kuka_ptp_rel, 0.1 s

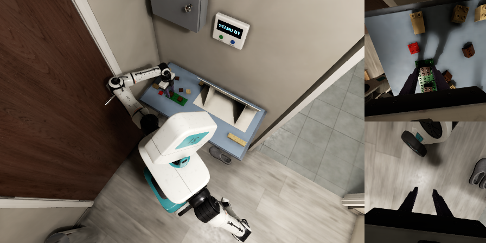R joints 25 43 -106 67 -146 24 -49, 190 -340 440, 0 0 -100, 87 50 0, 50. L joints 80 99 -89 107 94 -78 -60, 328 504 901, 4 -10 -99, 92 39 0, 45. Torso joints 377. Base. Camera -14 -182 2128, 21 34 -92, 82 -57 -2

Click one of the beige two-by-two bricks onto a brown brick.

L: PTP_REL {A1 0.29, A2 0.14, A3 0.72, A4 0.12, A5 0.25, A6 -0.98, A7 0.05}
